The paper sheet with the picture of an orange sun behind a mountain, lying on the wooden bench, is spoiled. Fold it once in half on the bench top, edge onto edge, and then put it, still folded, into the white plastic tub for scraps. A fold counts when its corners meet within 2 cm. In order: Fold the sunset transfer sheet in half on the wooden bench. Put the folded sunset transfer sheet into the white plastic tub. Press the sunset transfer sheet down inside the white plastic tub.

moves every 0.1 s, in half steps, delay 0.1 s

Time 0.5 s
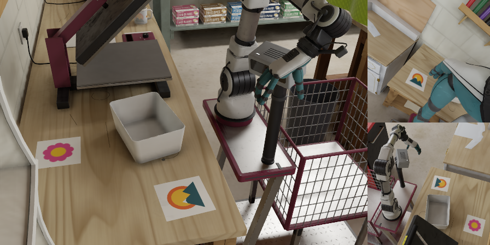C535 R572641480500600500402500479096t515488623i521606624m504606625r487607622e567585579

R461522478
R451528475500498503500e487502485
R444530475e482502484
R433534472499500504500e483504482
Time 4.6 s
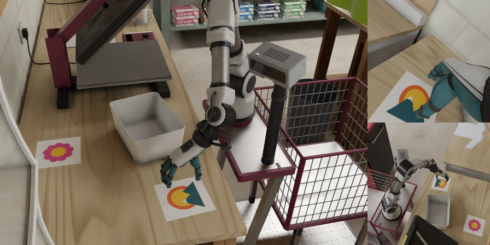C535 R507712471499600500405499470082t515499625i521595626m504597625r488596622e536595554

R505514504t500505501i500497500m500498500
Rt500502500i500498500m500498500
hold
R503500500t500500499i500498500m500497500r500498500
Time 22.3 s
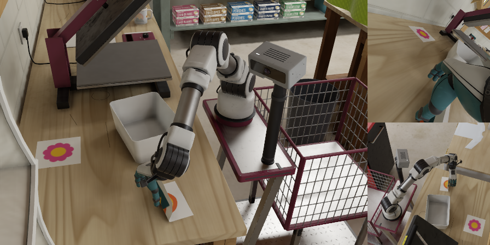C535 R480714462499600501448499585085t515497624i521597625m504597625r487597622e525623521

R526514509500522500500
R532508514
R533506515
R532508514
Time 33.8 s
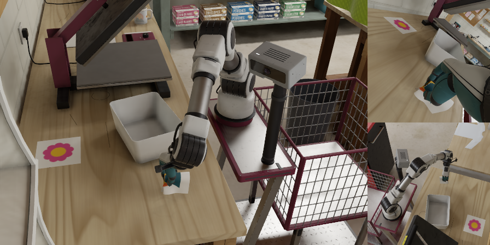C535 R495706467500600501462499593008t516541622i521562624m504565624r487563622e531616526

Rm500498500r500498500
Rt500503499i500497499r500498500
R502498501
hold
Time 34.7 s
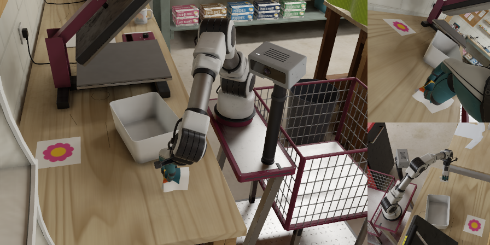C535 R495703469500600501463499593004t515542622i521561624m504562624r487560622e531614528

R476420577500498500500
R476428577500498500500
R473434585502496501500
R471452591
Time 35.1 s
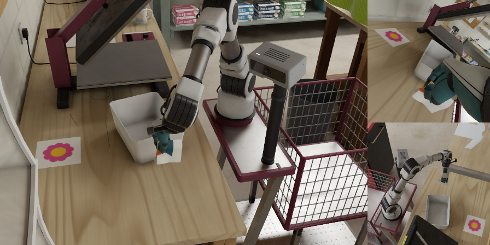C535 R489687485500600501461499592004t515542622i521560624m504562624r487560622e533601544

R469468597
R467480603500498500500
R466490605
R466494605500498500500
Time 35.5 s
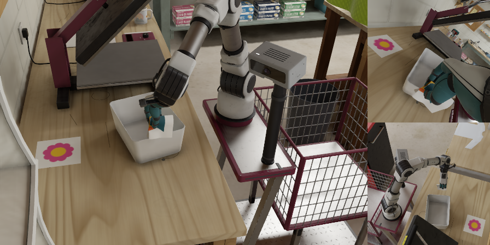C535 R482680506499600501459499591004t515542622i521560624m504562624r487560622e537593559

R467496603503496500500
R469496604
R467498603502498501500
R468512599
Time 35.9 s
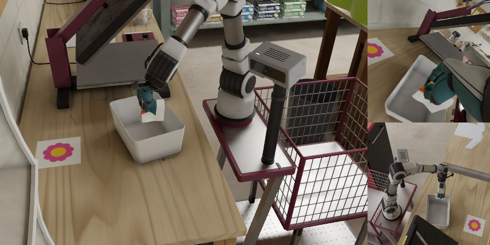C535 R474679528500600502457499590004t515542622i521560624m504562624r487560622e541588572

R471530588500498500500
R479560567
R489586537502498501500
R498600513
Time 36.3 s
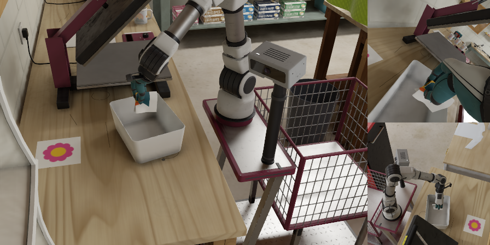C535 R467687547500600501456499590004t515542622i521560624m504562624r487560622e542587578

R502602504
R503592500
R503574500i500497500
R503550500t500501500i500498500
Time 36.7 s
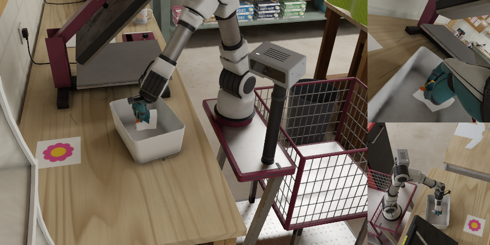C535 R466708549500600502455498589004t515542622i521560624m504562624r487560622e533591570

R503530500t501500500m500501500
R503516500t500498501i500499500
R503508500t500493502i500502501m500502501r500503500
R501504498t499486502i500507501m500505501r500508500
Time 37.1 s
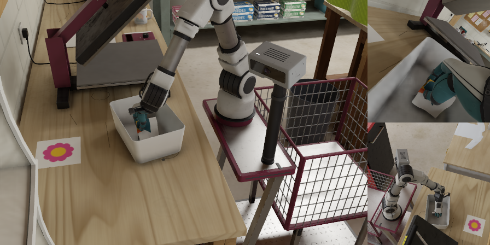C535 R467717549499600502455498590006t516541622i521560625m504563624r487560622e529593565

Rt499489502i500504501m500502501r500506500
Rt500487500i500508500m500507500r500509500
R502498501t500492500
Rt500495500
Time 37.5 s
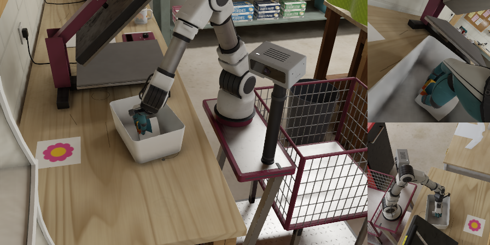C535 R466718549500600502455498589023t515528625i521566626m504566625r487567622e528594564

Ri500502500
R503498500
Rt500497500i500503500m500503500r500503500
Ri500504500
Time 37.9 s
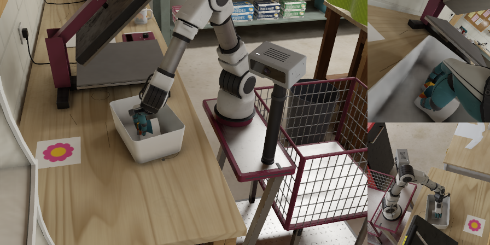C535 R466718549499600502455498590033t515523624i521570625m504571625r487572622e528594564

R503500500
Rt500495500i500504500m500504500r500504500
Rt500496500i500503500
hold
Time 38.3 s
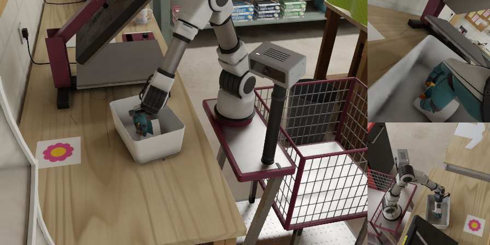C535 R467718549500600502455498590040t515519624i521575625m504574625r487575622e528594564

Rt500497500i500503500m500503500r500503500
R502500501t500497500i500504500m500503500r500504500
hold
hold
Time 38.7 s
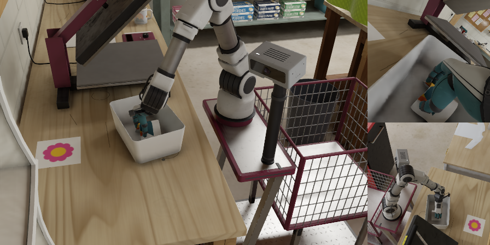C535 R467719549499600502455498590048t515515624i521579625m504579625r487579622e528594564

R501498498t501497500i500503500m500503500r500503500
Rt501496500i500503500m500504500r500503500
R503500500m500503500
R503504500t500495500i500504500m500505500r500504500
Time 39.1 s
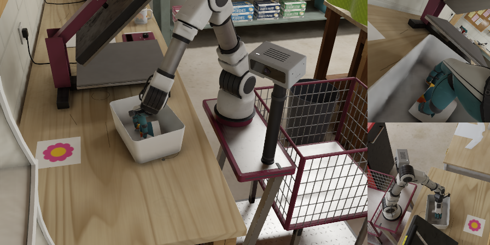C535 R466719549499600502455498590056t515511624i521583625m504583625r487583622e528594564

R503508500t500497500m500503500
R502514501t500494500i500506500m500506500r500506500
R502520501t500497500i500503500m500503500r500503500
R501522498t500495500i500504500m500504500r500504500
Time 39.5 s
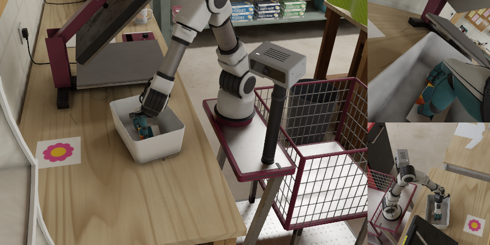C535 R467722549500600502455498590066t515507624i521588626m504588625r487588622e527595563

R501522498
R503514500
hold
hold
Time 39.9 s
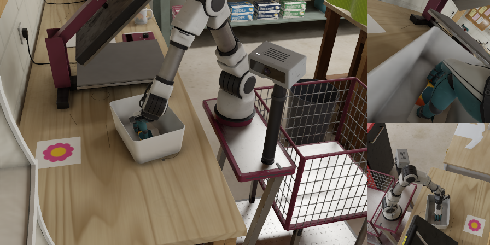C535 R467725549500600501455499590072t515503624i521590626m504590625r487591622e524597560

hold
R503494500
R502480501
R502456501
R501432498
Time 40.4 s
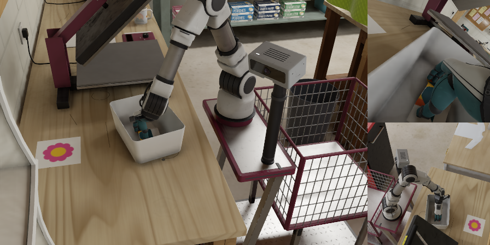C535 R467724549500600502455498590072t515503624i521590626m504590625r487591622e525596561

R501408498
R502394501
R502388501
R503386500
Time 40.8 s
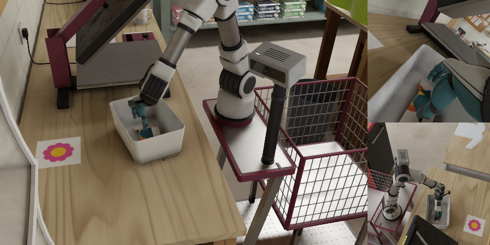C535 R466706549499600502455498590073t515503624i521590626m504590625r487591622e535590571

R503388500
R503394500
R503432500
hold
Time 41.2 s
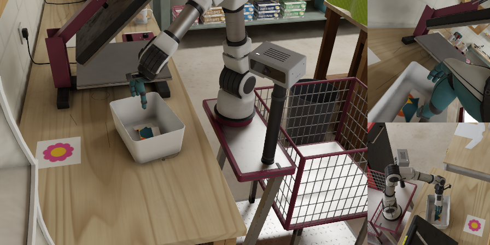C535 R467682549499600502455498589073t515503624i521590626m504590625r487591622e545586580

hold
hold
hold
hold
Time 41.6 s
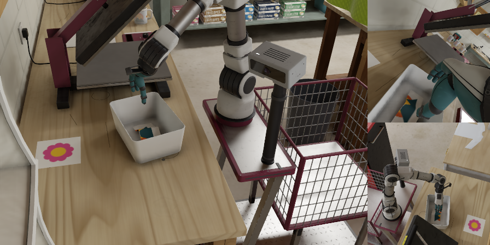C535 R467680549500600502455498589073t515503624i521590626m504590625r487591622e546586581

R501498498
hold
hold
hold
